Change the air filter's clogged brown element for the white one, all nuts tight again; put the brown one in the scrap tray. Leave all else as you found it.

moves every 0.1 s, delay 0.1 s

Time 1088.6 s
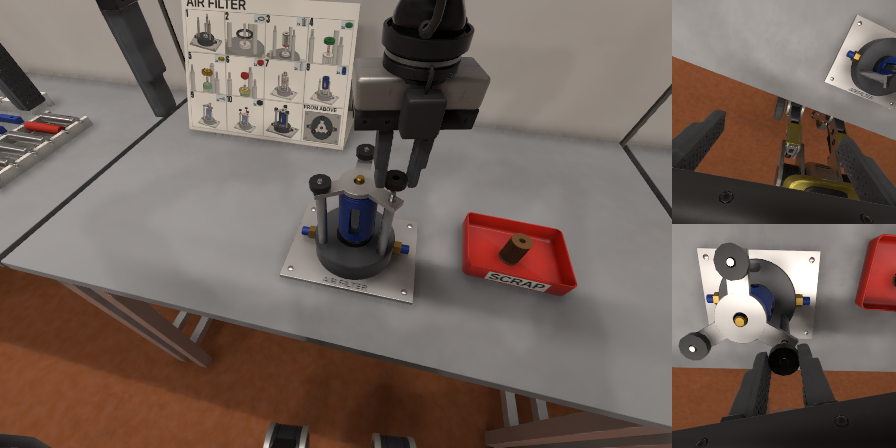C551 R518558314500600500600500502028e586503290 L449531307500600500600500491110e395478259 E505550

R500501499
R500502499
R500503499
R500503500
R500503500
R500503500
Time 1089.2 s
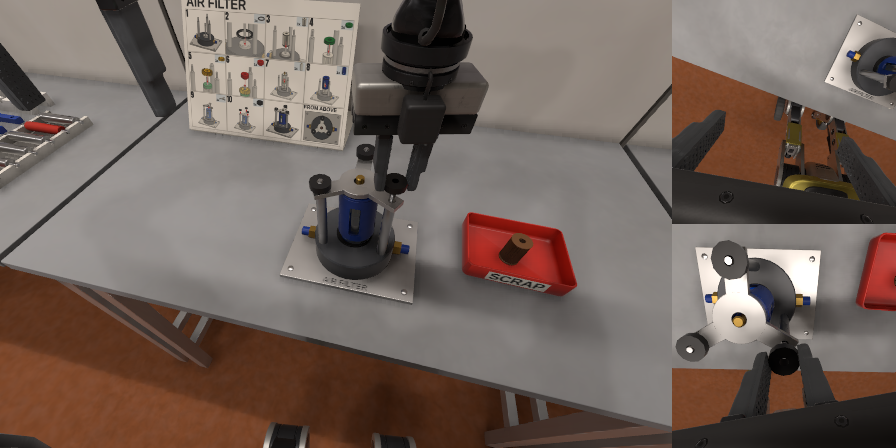C551 R518559314500600500600500502028e586503290 L449531307500600500600500491110e395478259 E505550

R500503499
R500503500
R500503500
R500503500
R499503499
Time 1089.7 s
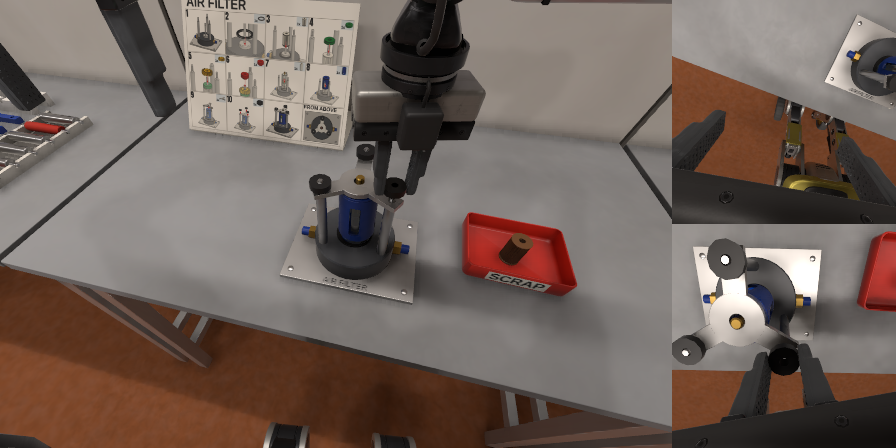C551 R518561314500600500600500502028e587504291 L449531307500600500600500491110e395478259 E505550

R499503499
R499503499
R499503500
R500503500
R500503499
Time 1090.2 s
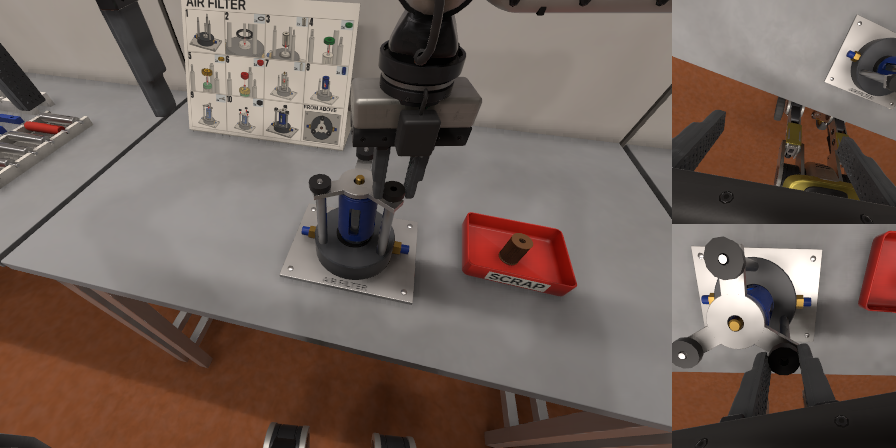C551 R518562314500600500600500502028e586505291 L449531307500600500600500491110e395478259 E505550

R500503499
R500500500
hold
R500500499
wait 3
R500500499500500500506
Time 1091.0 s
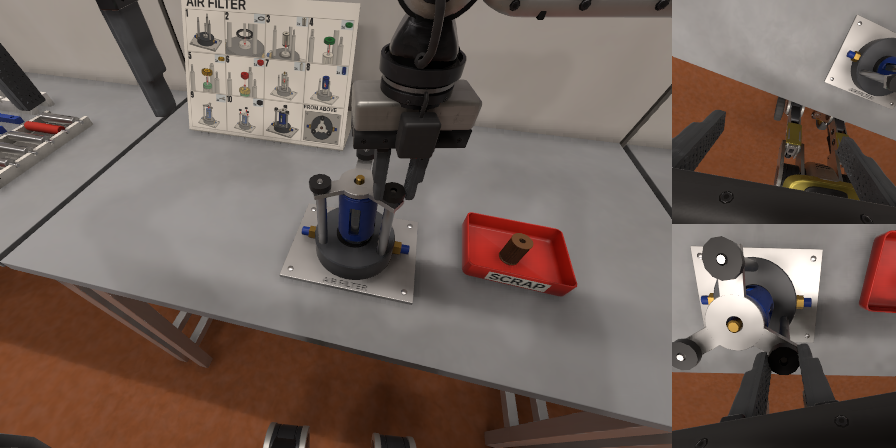C551 R518563314500600500600500502028e587505291 L449531307500600500600500491110e395478259 E505550

hold
hold
hold
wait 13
R499500499500501500500
R499500499500507500500
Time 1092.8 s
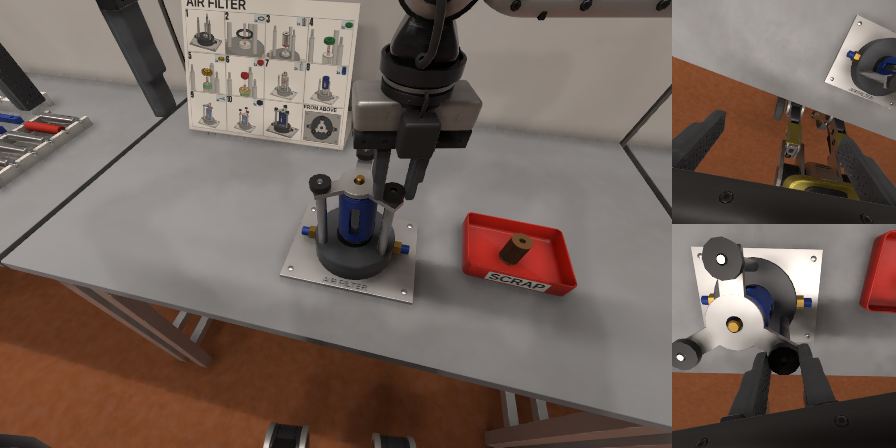C551 R518563314500600500600500502028e587505291 L449531307500600500600500491110e395478259 E505550

R499500499500513500500
R500500500500515500500
R500500500500515500500
R500500500500516500500
R500500500500516500500
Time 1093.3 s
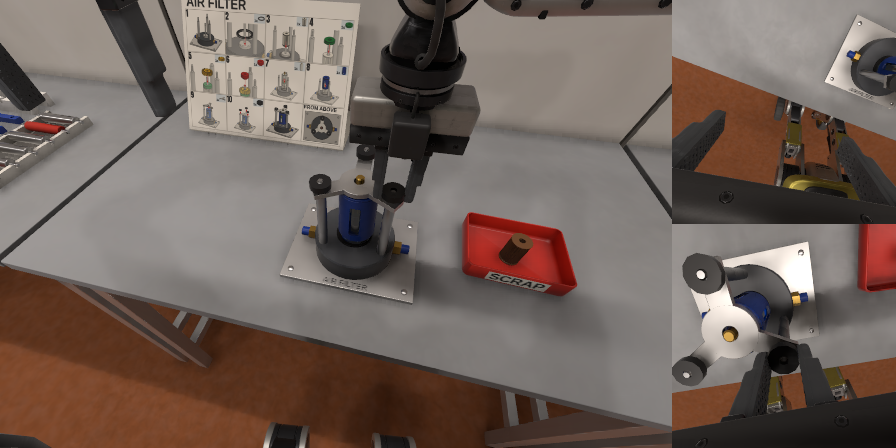C551 R518563314500600500598500478028e587504291 L449531307500600500600500491110e395478259 E505550

R500500499500516500500
R500500499500515500500
R500500499500515500500
R500500499500516500500
R500500499499516500500
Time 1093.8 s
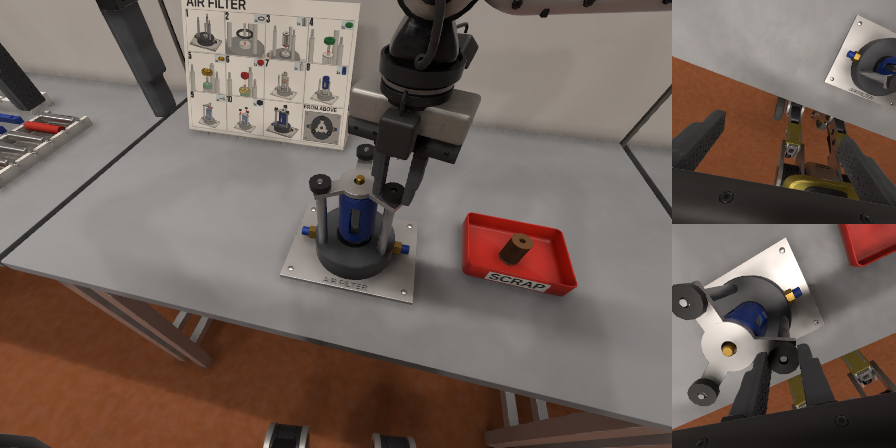C551 R518563313500600500587500451027e586503290 L449531307500600500600500491110e395478259 E505550

R500500499499515500500
R500500499500515500500
R500500499500515500500
R500500499500515500500
R500500499500516500500
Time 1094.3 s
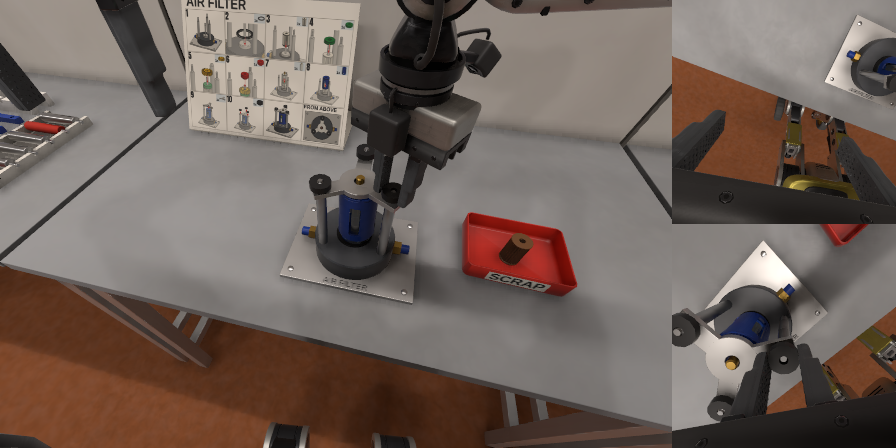C551 R518563314500600500569500428027e586502290 L449531307500600500600500491110e395478259 E505550

R500500499500516500500
R500500499500514500500
R500500499499508500500
hold
hold
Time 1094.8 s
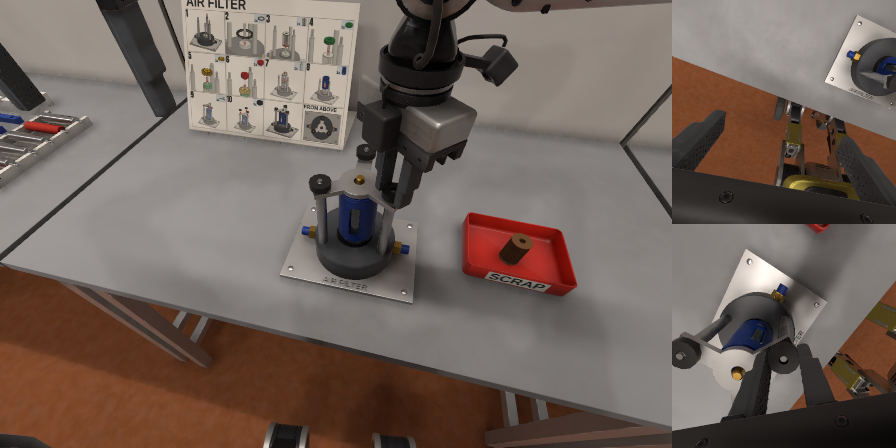C551 R518563314500600500552500414027e586501290 L449531307500600500600500491110e395478259 E505550

R500500499500504500500
R500500499500518500500
R500500499500532500500
R499500499500538500500
R499500499500540500500
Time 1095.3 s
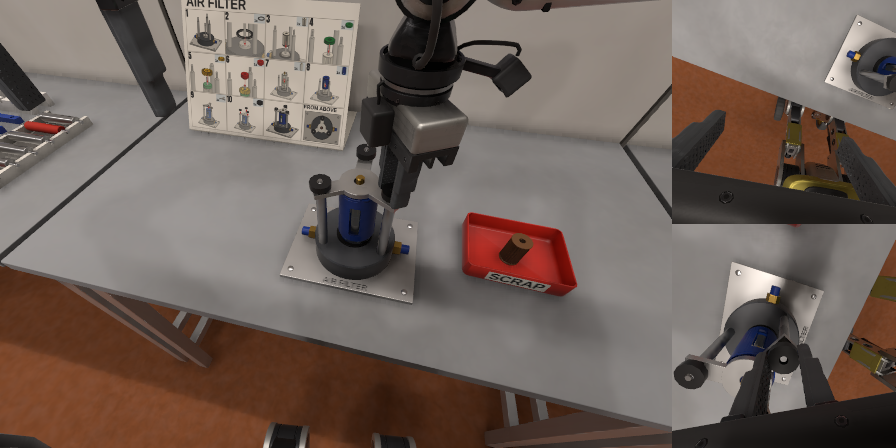C551 R518563314500600500522500402027e586500289 L449531307500600500600500491110e395478259 E505550

R499500499500540500500
R499500499500540500500
R499500499500540500500
R499500499500540500500
R499500499500540501500
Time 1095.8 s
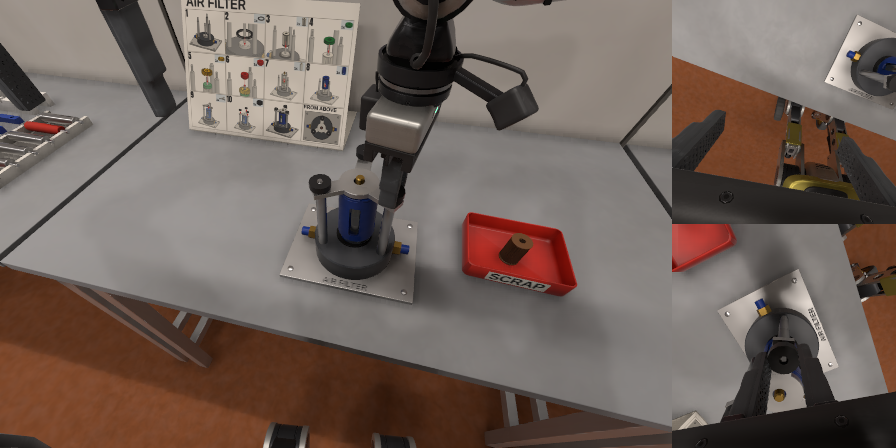C551 R518563314500600500450500413027e584496288 L449531307500600500600500491110e395478259 E505550

R499500499500540501500
R499500499500540500500
R499500499500540500500
R499500499500540500500
R499500499500540500500
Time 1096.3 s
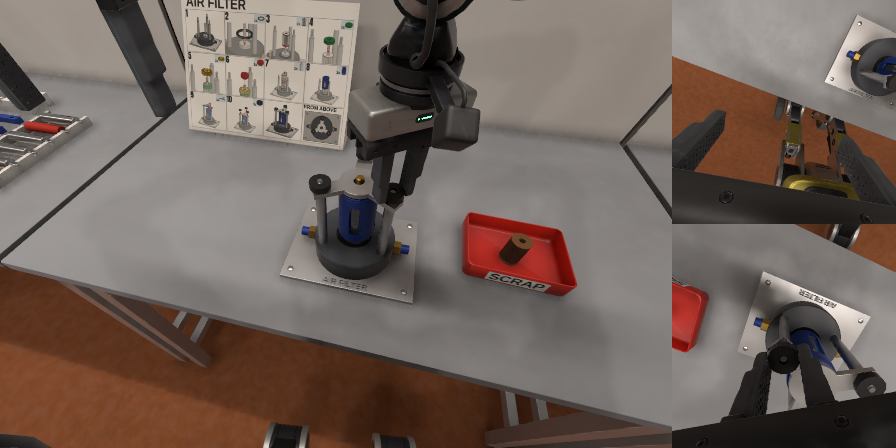C551 R518563314500600500405500470027e583492287 L449531307500600500600500491110e395478259 E505550

R500500499500540500500
R500500499500540500500
R499500499500540500500
R499500499500540500500
R499500499500540500500
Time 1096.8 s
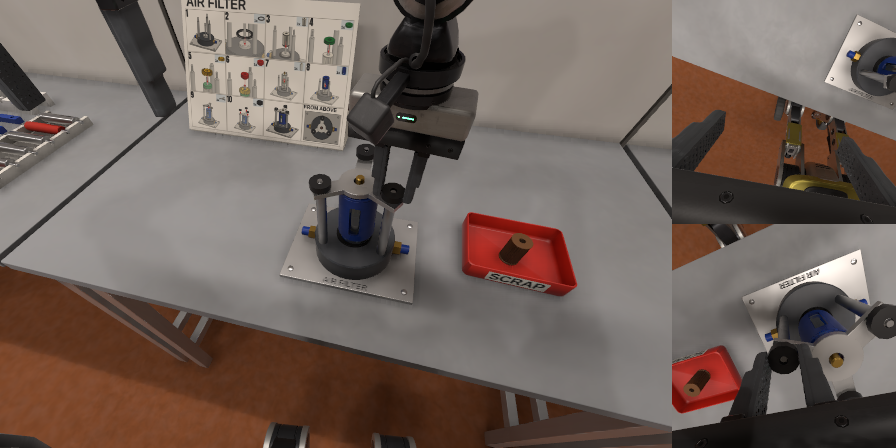C551 R518563314500600500407500536027e581488284 L449531307500600500600500491110e395478259 E505550

R499500498500540500500
R499500498500540500500
R499500498500540501500
R499500498500540501500
R499500499499538500500
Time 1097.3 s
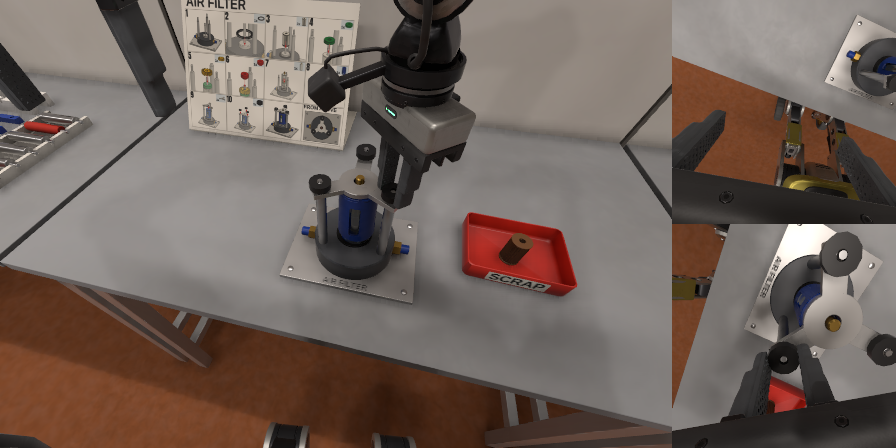C551 R518563314500600500462500593027e578482282 L449531307500600500600500491110e395478259 E505550

R499500499499530500500
R499500499500522500500
R499500499500518500500
R499500498500517501500
R499500498500517500500
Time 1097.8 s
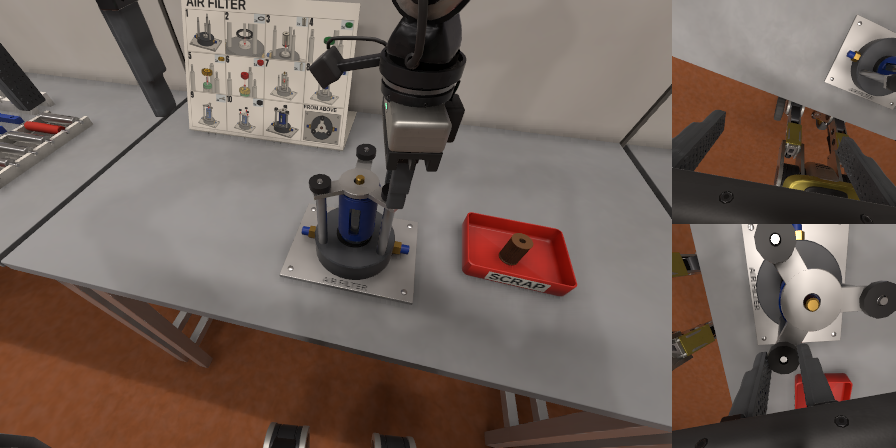C551 R519563314500600500510500600027e574478279 L449531307500600500600500491110e395478259 E505550

R499500498499517500500
R499500499499515500500
R500500499500508500500
hold
hold
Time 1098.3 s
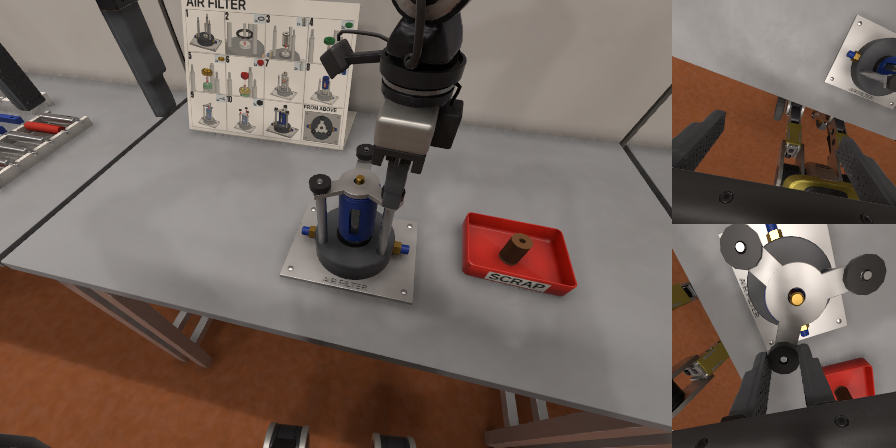C551 R519563314500600500532500595027e572476278 L449531307500600500600500491110e395478259 E505550

hold
R500500500500500500516
hold
hold
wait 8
R500500500500495500500
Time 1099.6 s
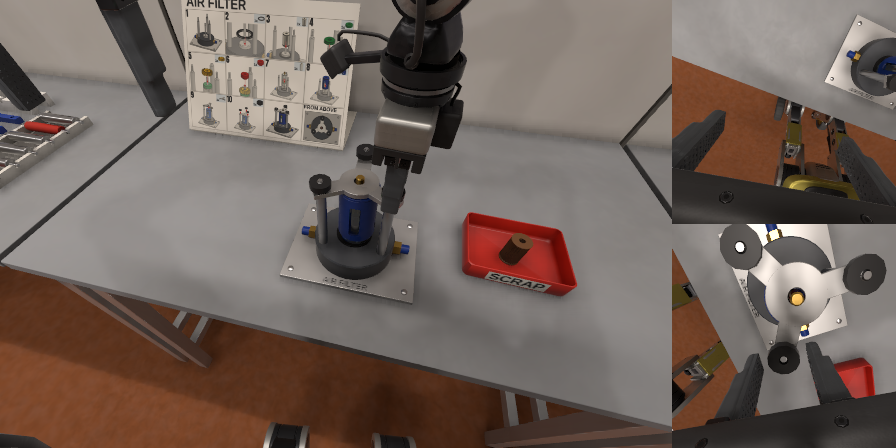C551 R519563314500600500532500595043e572476278 L449531307500600500600500491110e395478259 E505550

R500500500500483500500
R500500500500473500500
R500500500500470500500
R499500500500469500500
R499500500500469500500
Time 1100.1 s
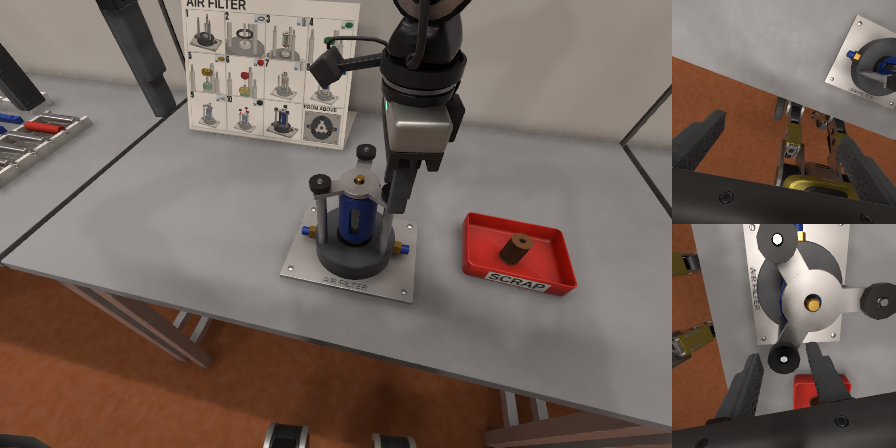C551 R519563314500600500499500600043e575479280 L449531307500600500600500491110e395478259 E505550

R500500500500469500500
R500500500500469500500
R500500500500469500500
R499500500500469500500
R500500500500469500500
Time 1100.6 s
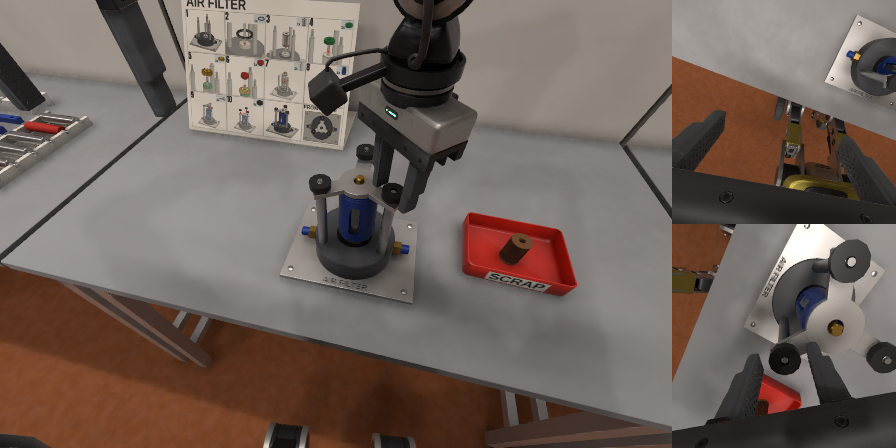C551 R518563314500600500444500583043e579484283 L449531307500600500600500491110e395478259 E505550

R500501500500469500500
R500501500500469500500
R500500500500469500500
R500500500500469500500
R499500500500469500500
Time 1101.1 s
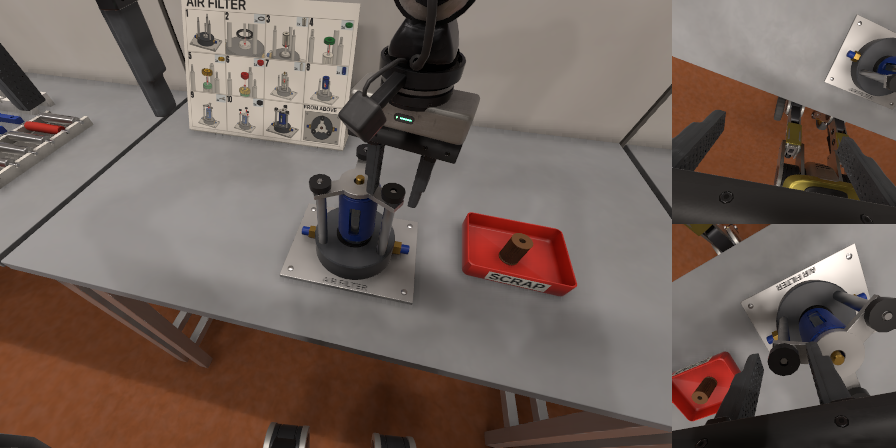C551 R518563314500600500408500539043e582489285 L449531307500600500600500491110e395478259 E505550

R500500500500469500500
R500500501500469500500
R500500500500469500500
R500500500500470500500
R500500500500469500500
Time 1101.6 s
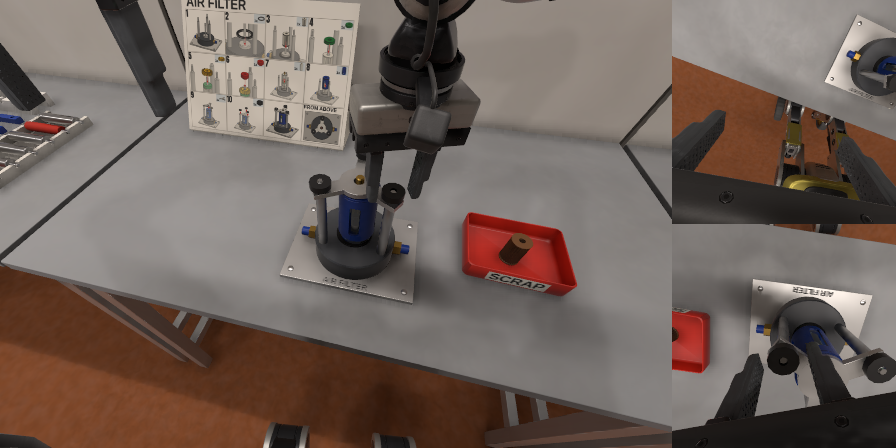C551 R518563314500600500402500482043e584494287 L449531307500600500600500491110e395478259 E505550

R501500500500469500500
R500500500500469500500
R500500500500469500500
R500500500500469500500
R500500500500469500500
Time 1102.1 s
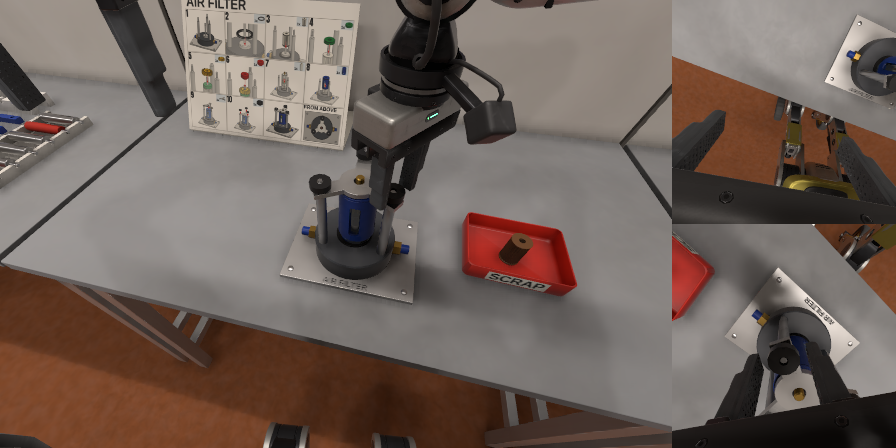C551 R518563314500600500428500431043e585498289 L449531307500600500600500491110e395478259 E505550

R500500500500469500500
R500500500500474500500
R500500500500486500500
hold
hold
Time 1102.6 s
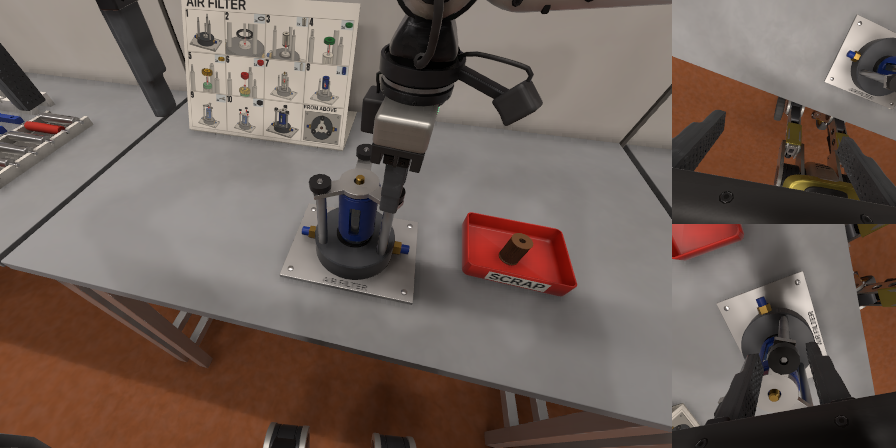C551 R518563314500600500466500406043e586501290 L449531307500600500600500491110e395478259 E505550

hold
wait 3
R500500500500500500496
hold
R500500500500500500496
hold
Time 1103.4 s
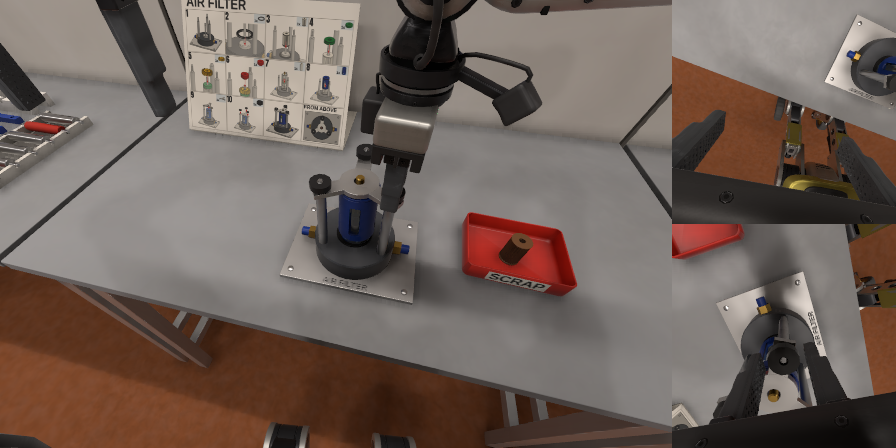C551 R518563314500600500467500406039e586501290 L449531307500600500600500491110e395478259 E505550

R500500500500500500496
hold
R500500500500500500496
hold
R500500500500500500496
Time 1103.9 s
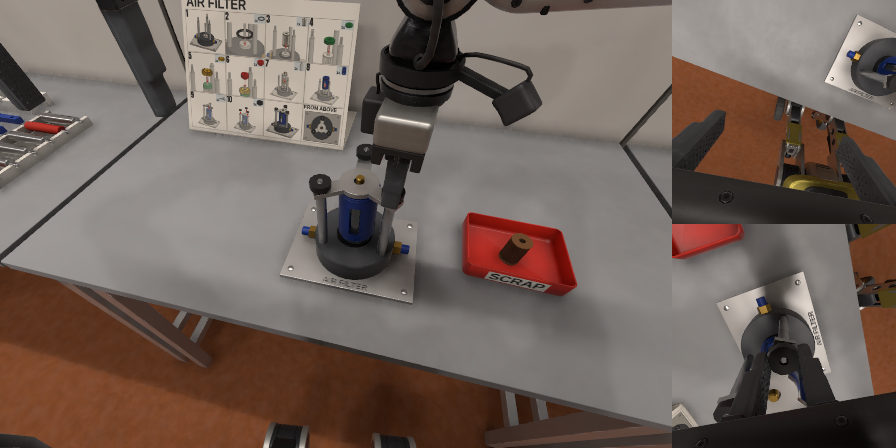C551 R518563314500600500467500406028e586501290 L449531307500600500600500491110e395478259 E505550

hold
R500500500500500500496
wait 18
R500500500500506500500
R500500500500521500500
R500500500500534500500
R500500500500540500500
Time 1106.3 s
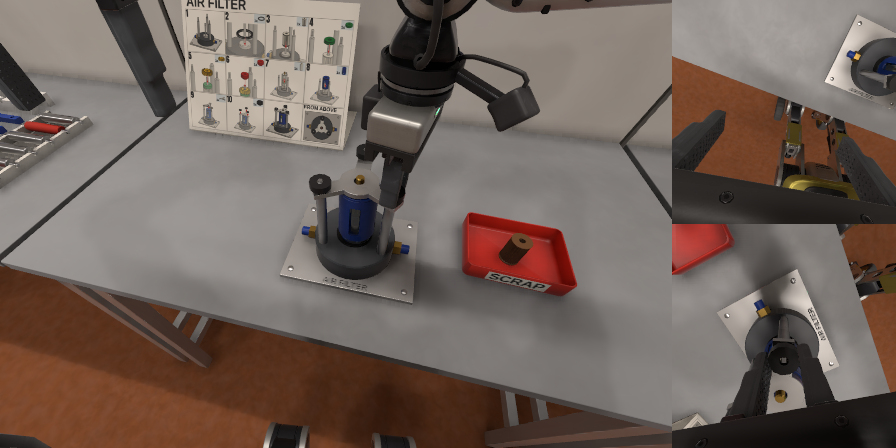C551 R518563314500600500449500414027e586501290 L449531307500600500600500491110e395478259 E505550

R500500500500540500500
R500500500500540500500
R500500500500540500500
R500500500500540500500
R500500500500540500500
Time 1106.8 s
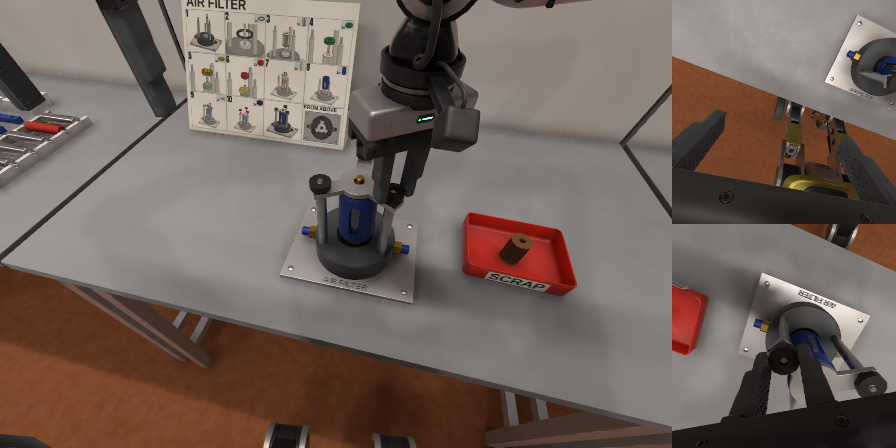C551 R518563314500600500406500465027e585497288 L449531307500600500600500491110e395478259 E505550

R500500500500540500500
R500500500500540500500
R500500500500540500500
R500500500500540500500
R500500500500541500500
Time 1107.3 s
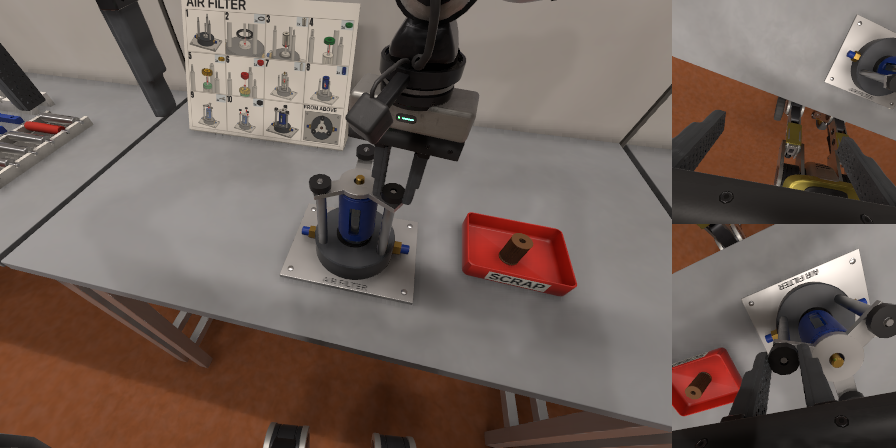C551 R518563314500600500407500538027e584493287 L449531307500600500600500491110e395478259 E505550

R500500500500541500500
R500500500500540500500
R500500500500540500500
R500500500500540500500
R500500500500539500500
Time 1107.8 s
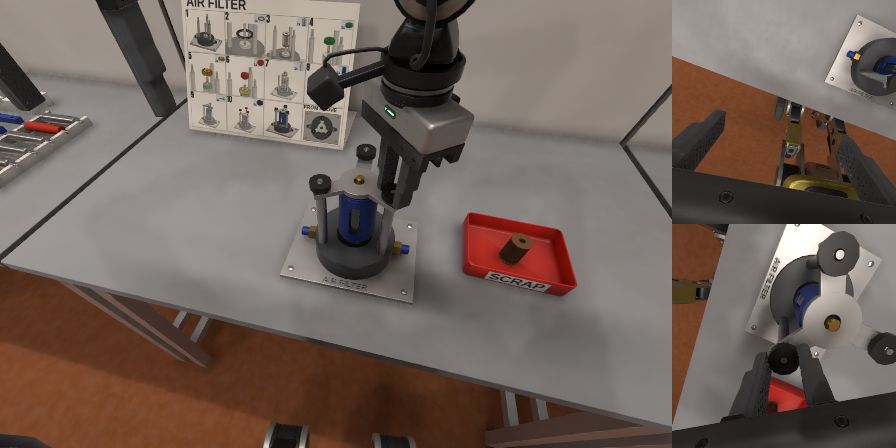C551 R518563314500600500465500594027e581488285 L449531307500600500600500491110e395478259 E505550

R500500500500537500500
R500500500500535500500
R500501499500533500500
R500500499500523500500
R500500500
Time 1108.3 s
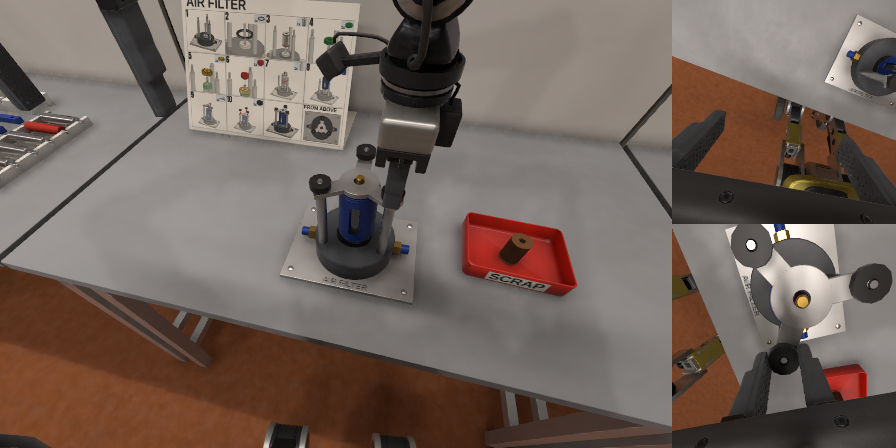C551 R518563314500600500529500596027e578483282 L449531307500600500600500491110e395478259 E505550

R500500500500502500500
hold
hold
R500500500500500500516
hold
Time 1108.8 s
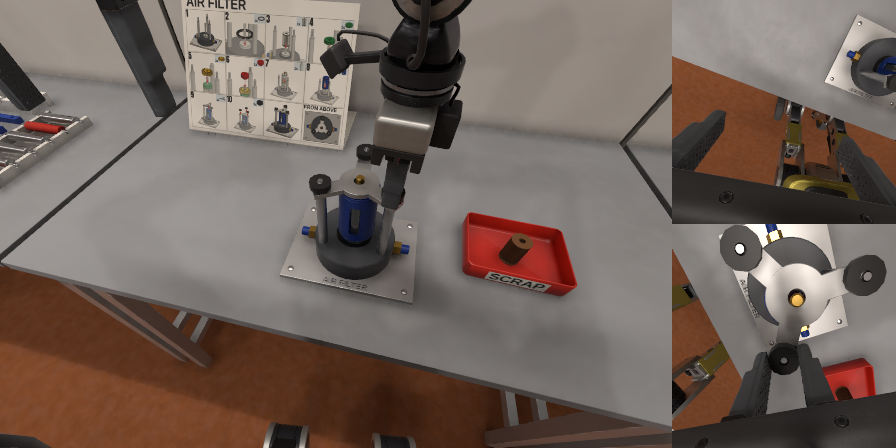C551 R518563314500600500533500594027e577482281 L449531307500600500600500491110e395478259 E505550

hold
hold
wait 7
R500500500500495500500
R500500500500483500500
R500500500500473500500
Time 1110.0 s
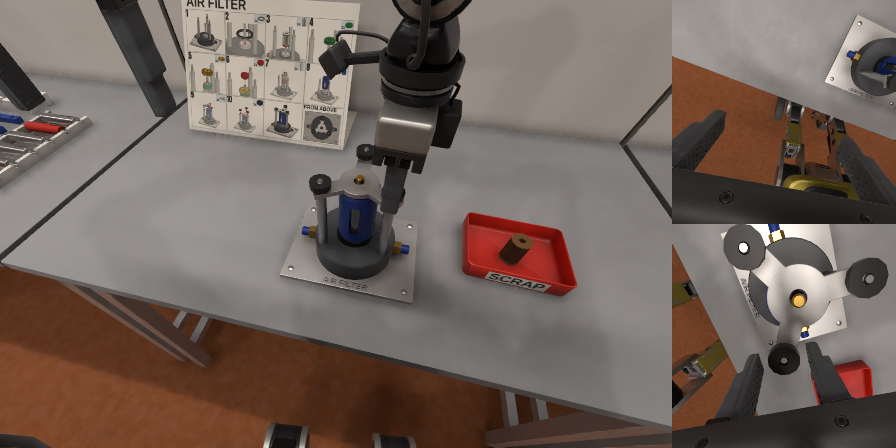C551 R518563314500600500527500596043e577482281 L449531307500600500600500491110e395478259 E505550

R500500500500470500500
R500500500500469500500
R500500500500469500500
R500500500500469500500
R500500500500469500500
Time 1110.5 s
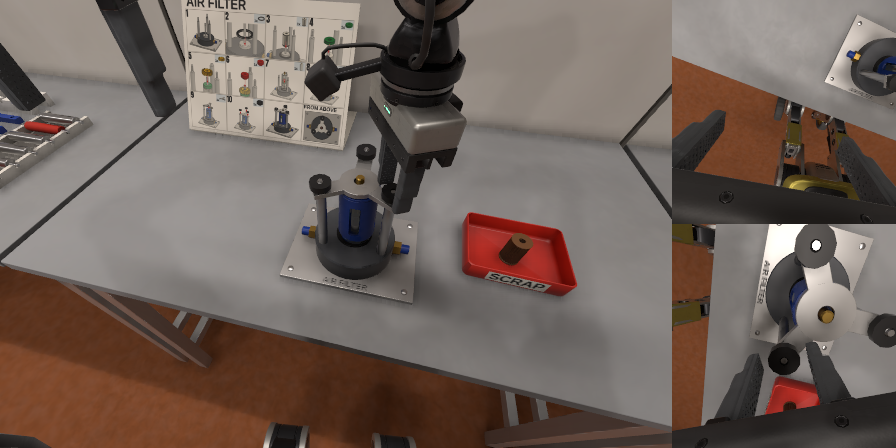C551 R518563314500600500471500596043e580486284 L449531307500600500600500491110e395478259 E505550

R500500500500469500500
R500501500500469500500
R500500500500469500500
R500500500500469500500
R500500501500469500500
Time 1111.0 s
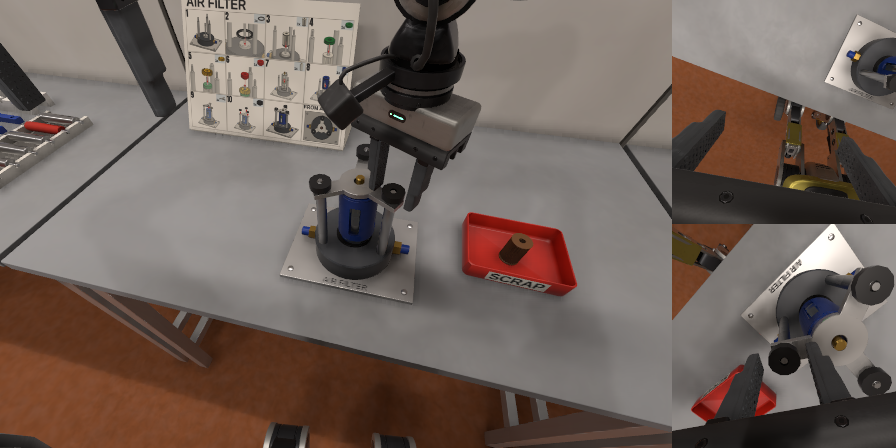C551 R518563314500600500423500564043e583491286 L449531307500600500600500491110e395478259 E505550

R500500501500469500500
R500500500500469500500
R500500499500469500500
R500500499500469500500
R500500500500469500500
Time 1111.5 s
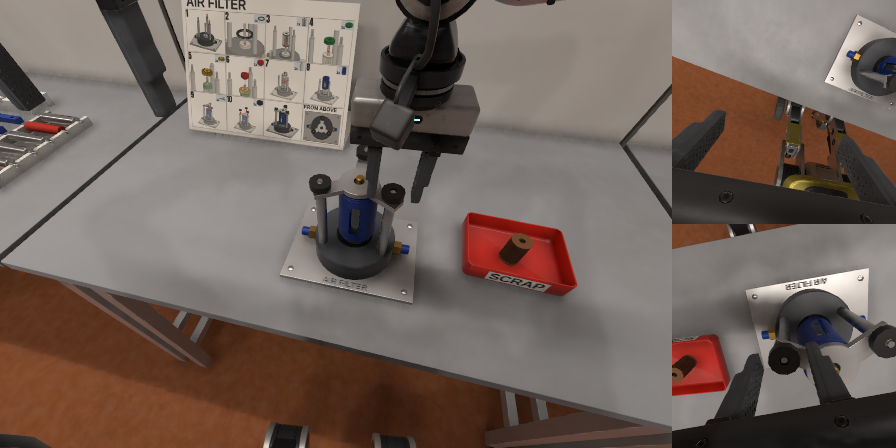C551 R518563314500600500401500511043e584496288 L449531307500600500600500491110e395478259 E505550

R500501500500469500500
R500500500500469500500
R500500500500469500500
R500500500500469500500
R500500500500469500500
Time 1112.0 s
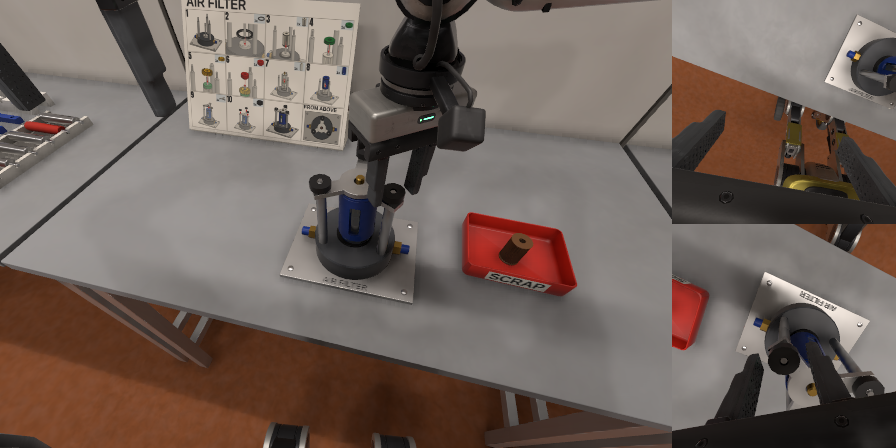C551 R518563314500600500411500454043e586500289 L449531307500600500600500491110e395478259 E505550

R500500500500469500500
R500500500500469500500
R500500500500469500500
R500500500500469500500
R500501500500474500500
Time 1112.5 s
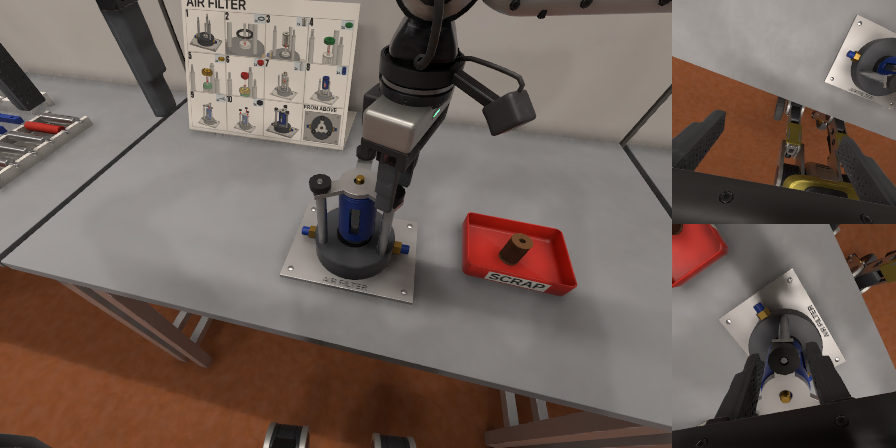C551 R518563314500600500451500413043e586503291 L449531307500600500600500491110e395478259 E505550

R500500500500486500500
R500500500
hold
hold
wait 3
R500500500500500500496
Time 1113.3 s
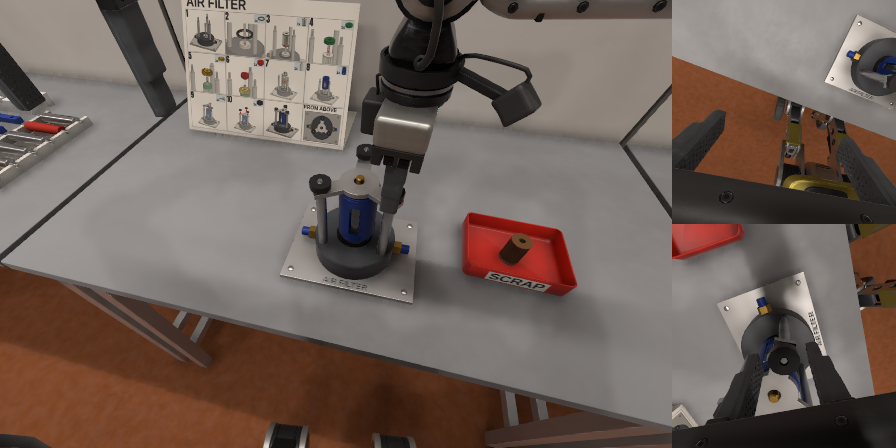C551 R518563314500600500467500406043e587505291 L449531307500600500600500491110e395478259 E505550

hold
R500500500500500500496
hold
R500500500500500500496
hold
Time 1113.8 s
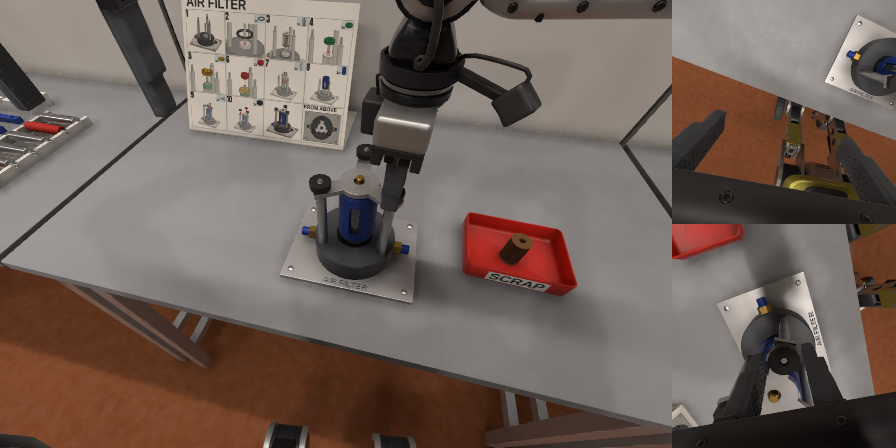C551 R518563314500600500467500406035e587505291 L449531307500600500600500491110e395478259 E505550

R500500500500500500496
hold
R500500500500500500496
hold
hold
hold
R500500500500500500506
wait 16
R500500500500506500500
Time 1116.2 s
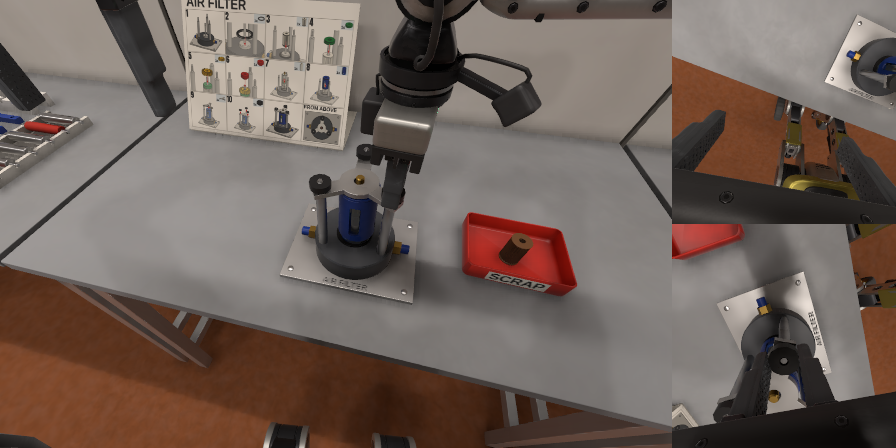C551 R518563314500600500467500406027e587505291 L449531307500600500600500491110e395478259 E505550

R500500500500521500500
R500500500500534500500
R500500500500540500500
R500500500500540500500
R500500500500540500500
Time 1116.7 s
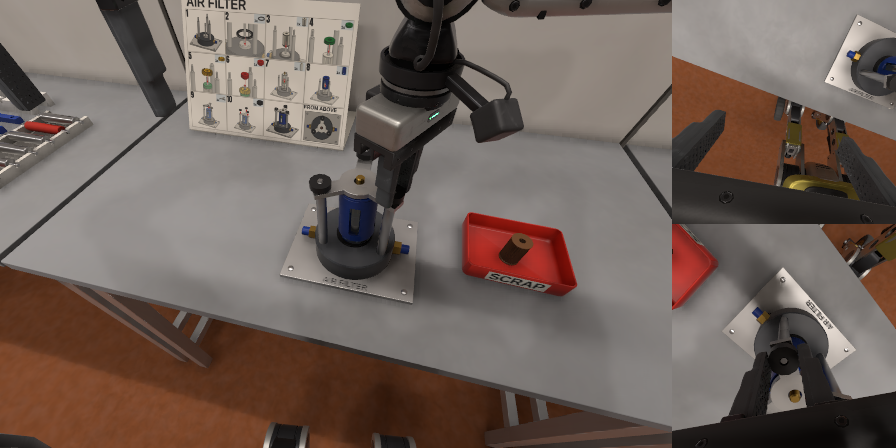C551 R518563314500600500425500433027e586503291 L449531307500600500600500491110e395478259 E505550

R500500500500540500500
R500500500500540500500
R500500500500540500500
R500500500500541500500
R500500500500541500500
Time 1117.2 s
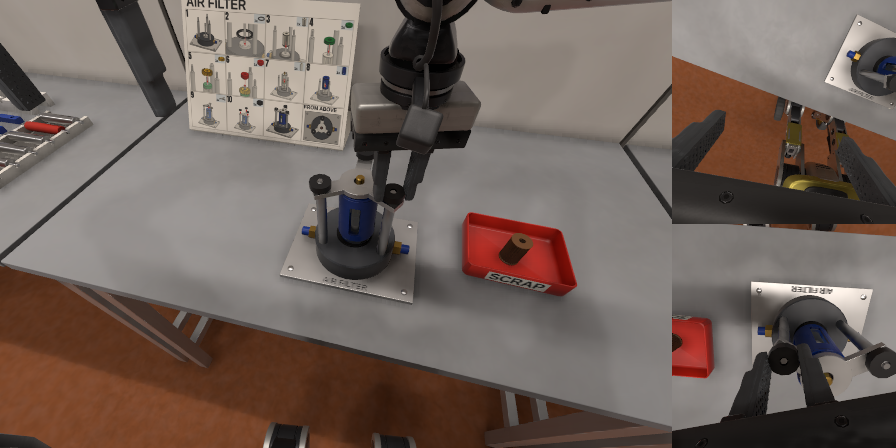C551 R518563314500600500400500502027e586500289 L449531307500600500600500491110e395478259 E505550

R500500500500540500500
R500500500500540500500
R500500500500540500500
R500500500500540500500
R500500500500540500500
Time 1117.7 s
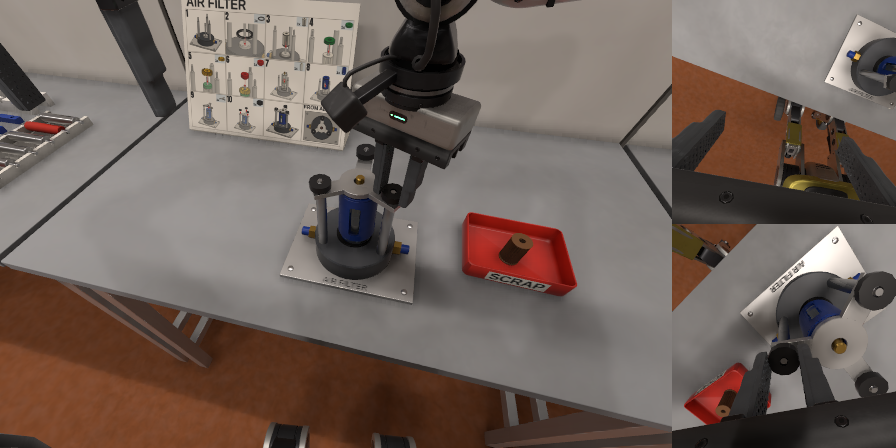C551 R518563314500600500428500569027e585496288 L449531307500600500600500491110e395478259 E505550

R500500500500540500500
R500500500500540500500
R500500500500538500500
R500500500500531500500
R500500500500526500500
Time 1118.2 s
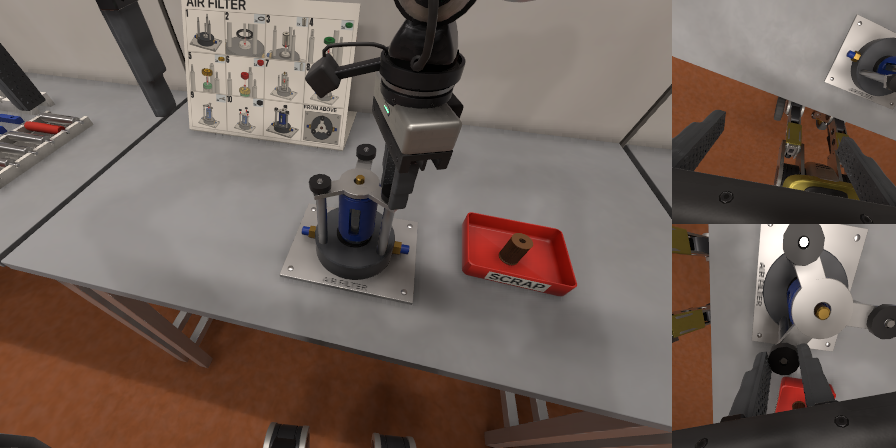C551 R518563314500600500491500600027e583492286 L449531307500600500600500491110e395478259 E505550

R500500500500524500500
R499500499500523500500
R500500499500520500500
R500500500500512500500
hold
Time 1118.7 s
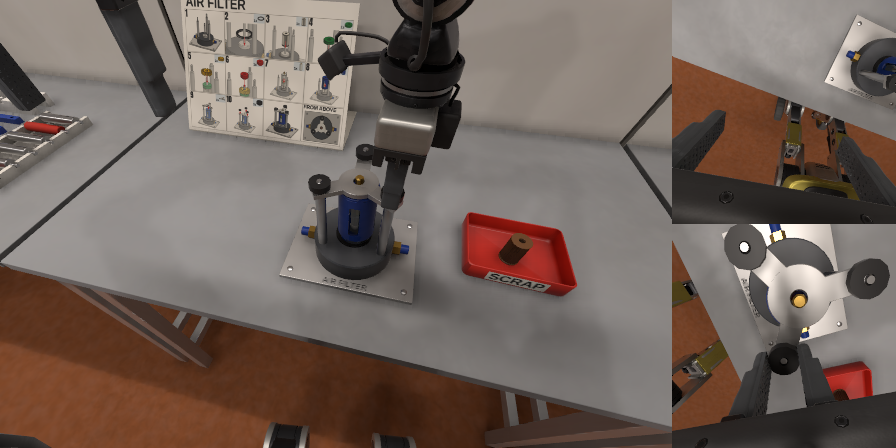C551 R518563314500600500532500595027e579485283 L449531307500600500600500491110e395478259 E505550

hold
hold
R500500500500500500516
hold
hold
